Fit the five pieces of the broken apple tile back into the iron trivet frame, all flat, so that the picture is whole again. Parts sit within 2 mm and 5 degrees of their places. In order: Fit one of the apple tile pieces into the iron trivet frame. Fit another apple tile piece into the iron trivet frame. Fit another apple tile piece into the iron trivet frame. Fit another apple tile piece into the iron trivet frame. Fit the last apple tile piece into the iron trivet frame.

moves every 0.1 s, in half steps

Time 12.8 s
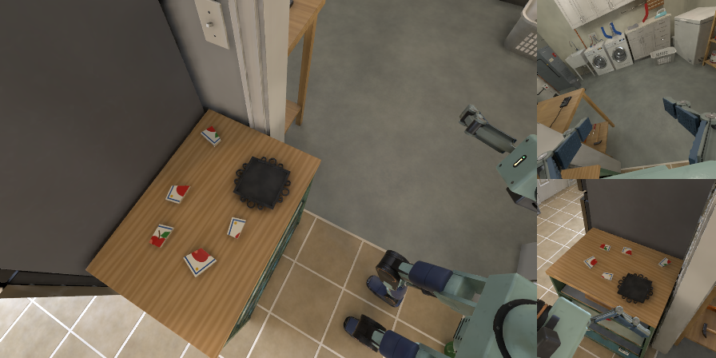C568 R599599312529551581590513459138e646526211

hold
B503499501
B512497504
B525494508
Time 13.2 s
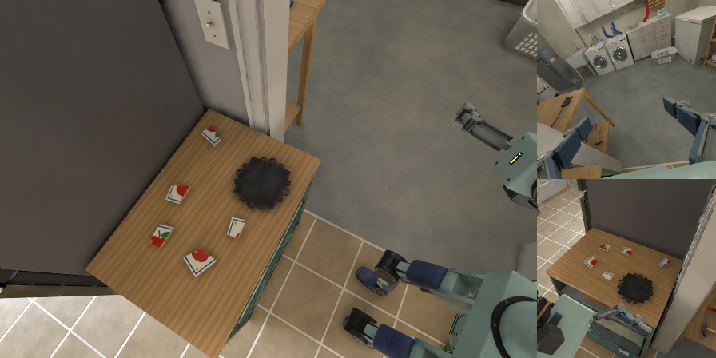C568 R597599314528551581591513460138e645526212

B537491512
B547488515
B555486517
B560485518
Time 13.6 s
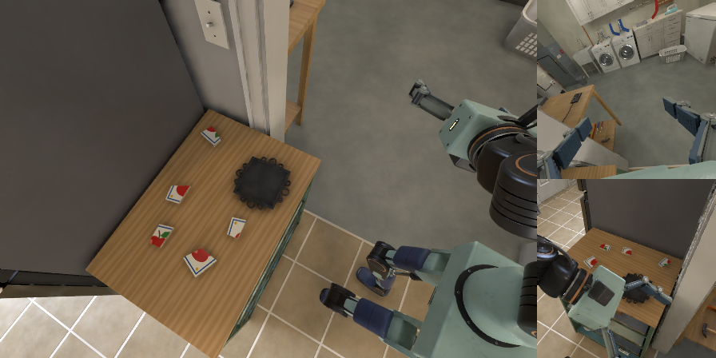C568 R579599329524551583593513465138e632526228

B561485519
B561485520
B559485519
B554486517
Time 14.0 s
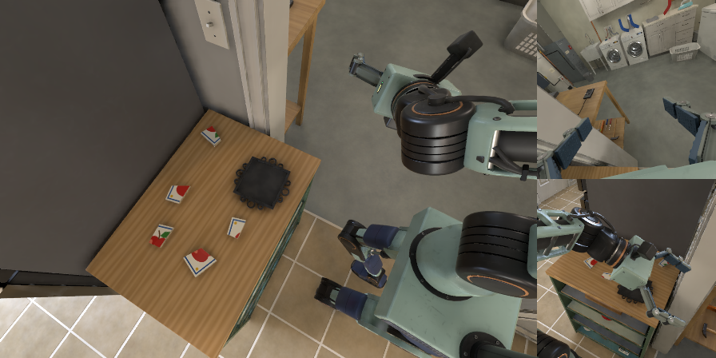C568 R555599347520551584594513470138e615526250

B547489515
B536491512
B525494508
B512497504
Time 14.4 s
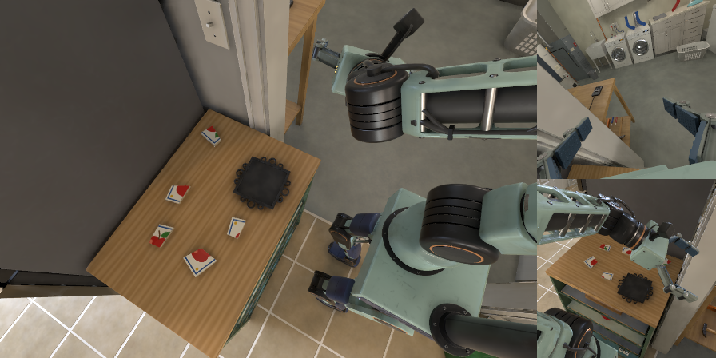C568 R542599357517551584595513473138e602526262

hold
hold
hold
hold
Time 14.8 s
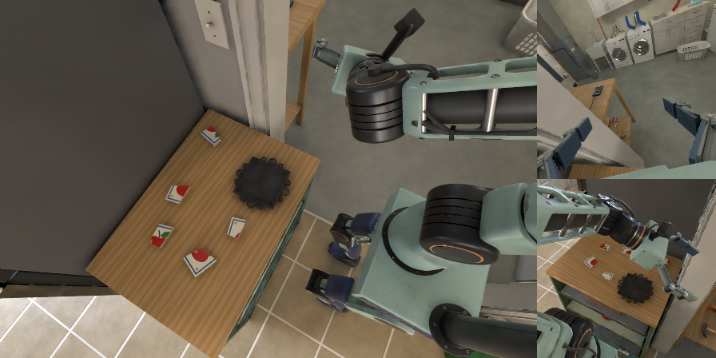C568 R542599356517551584595513473138e602526263

hold
hold
R491512502500500500460
R480526499496502504460
R467546478482508516460
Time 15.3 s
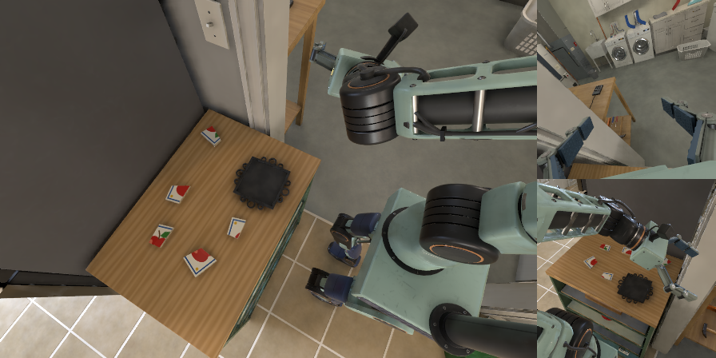C568 R540602356517552584595514472129e599525264

R457558452467514532460
R447560435457522542460
R437558430451528544469
R426558429451534544500
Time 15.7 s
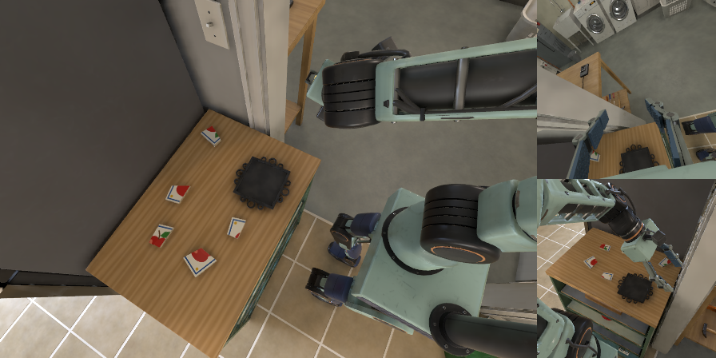C568 R529614344511577563583528452073e595524267

R422556431450538543500e460492530
R420552429451542538500e454492533
R416550427453544534500e447494528
R416550425456546529500e439496522
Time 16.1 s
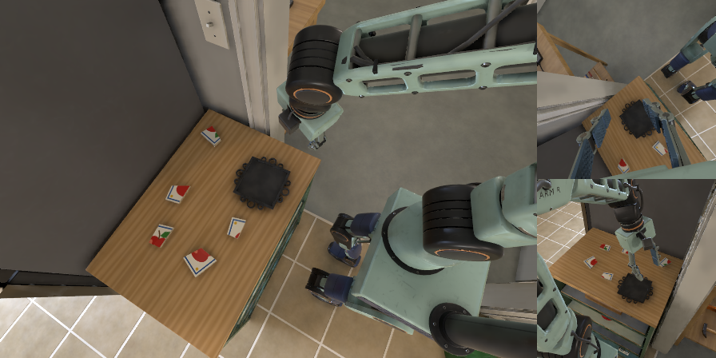C568 R511626328501595531555525420071e584522274

R416554425459548526500
R419556425468550524500
R416560425473550521500
R419564425483550520500
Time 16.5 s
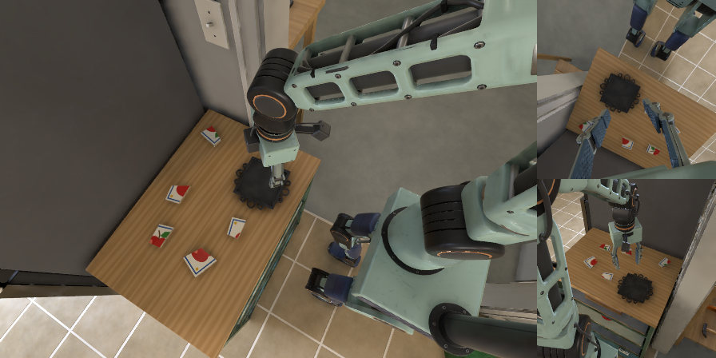C568 R493638312491599508519510402071e569522276

R424568431490548519500
R427576431491546514500
R427586434489546502500
R435596443489540488500
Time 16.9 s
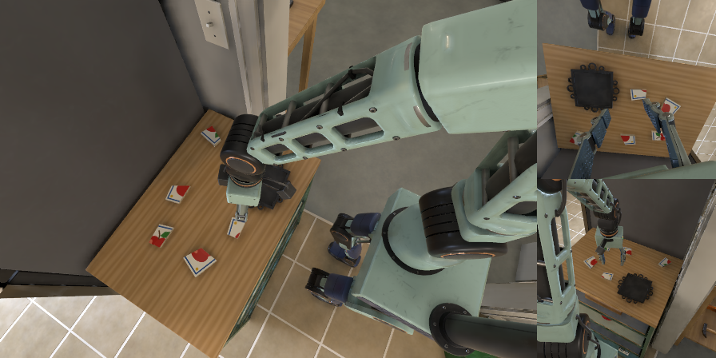C568 R477654297486599506483503402071e550526275

R450600453491530478500
R469596469492518483500e386556487
R484582482496508493500e423546491
R495556494499502499500
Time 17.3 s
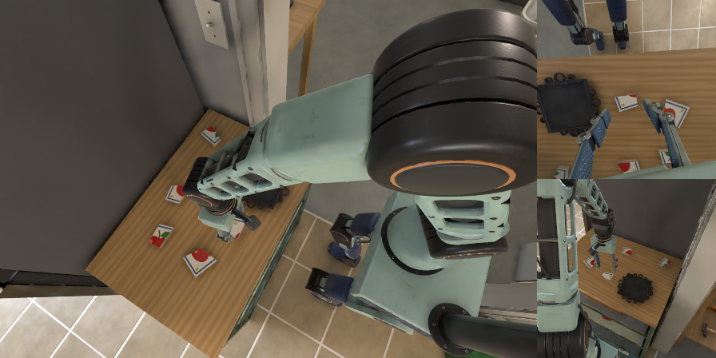C568 R470675290500600502468502405071e526537273

R499532499
R500512500
hold
R500500500
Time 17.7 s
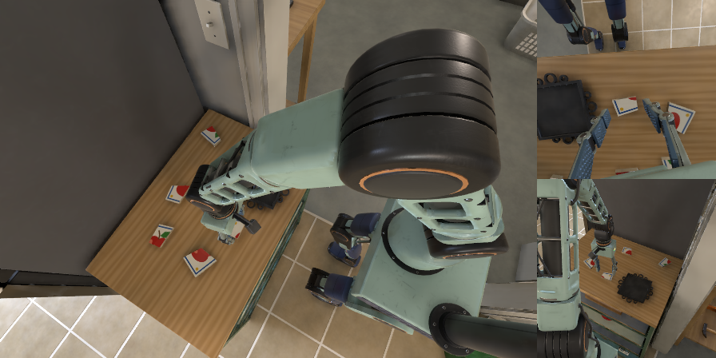C568 R470679290500600502468502405071e523539273

hold
hold
R496506504
R491514505
R490520507
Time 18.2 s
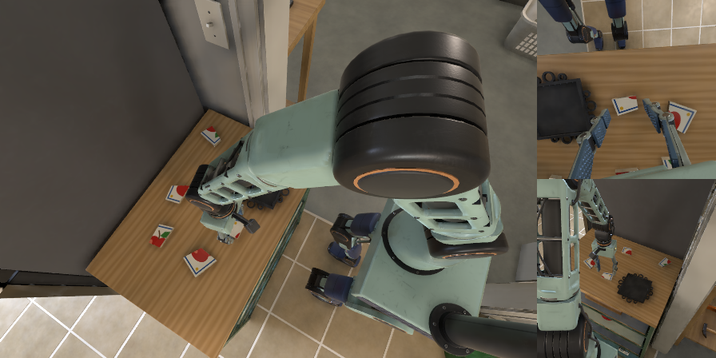C568 R469680290499600502468501405071e522540274

R491522508
R494524505500502500500
R497526503
R499522499
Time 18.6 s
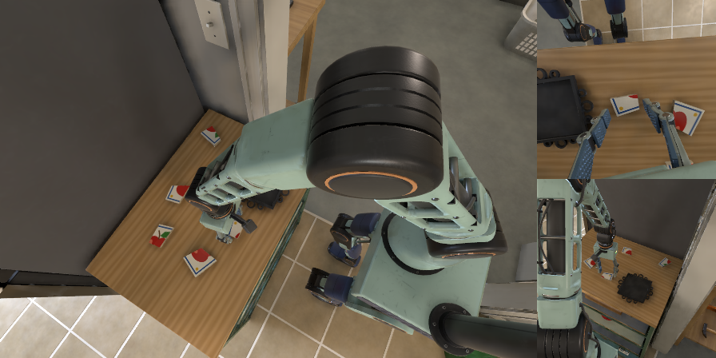C568 R467686292500600502467502406071e518544275

R499518499
R499512499
R500506500
R500502500
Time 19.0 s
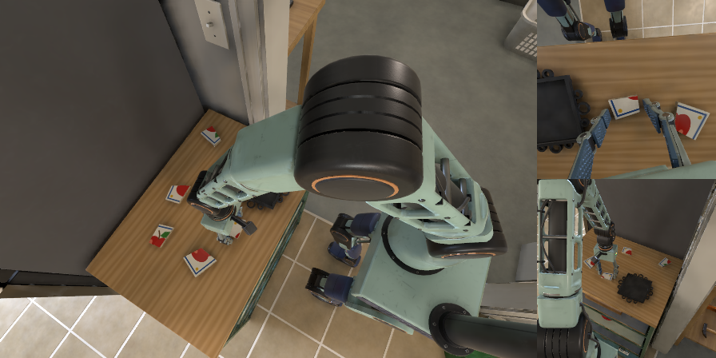C568 R467689291500600502467502406071e516545275

hold
hold
R500500500500500500478
hold
hold
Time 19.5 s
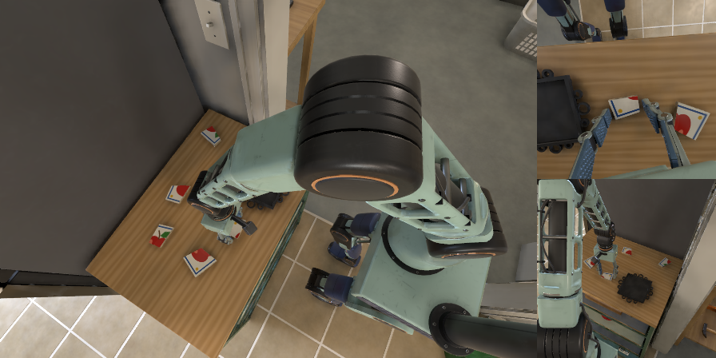C568 R467689291500600502467501406063e516545275

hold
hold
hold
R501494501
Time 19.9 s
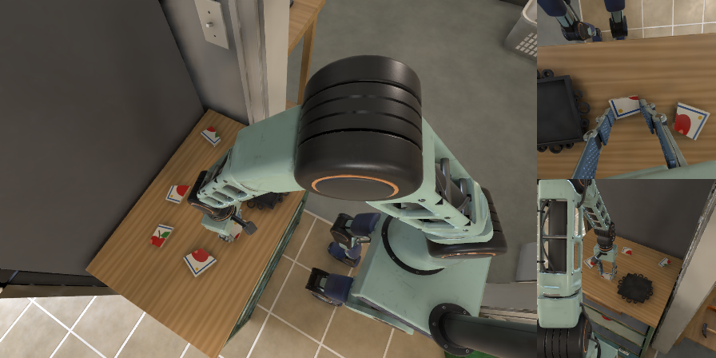C568 R467688291500600502467501406055e516545275

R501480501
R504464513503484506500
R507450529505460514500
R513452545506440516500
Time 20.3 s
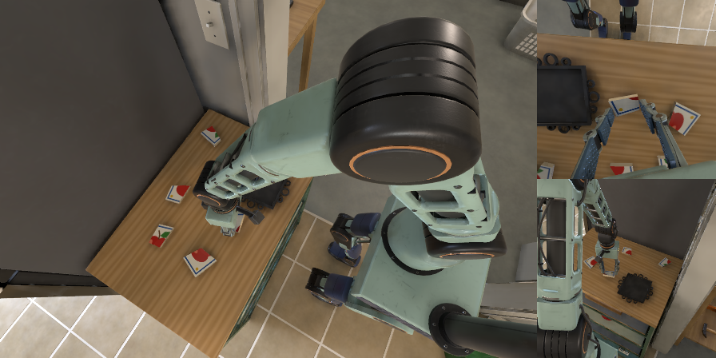C568 R468680295492600503486502401057e522540277

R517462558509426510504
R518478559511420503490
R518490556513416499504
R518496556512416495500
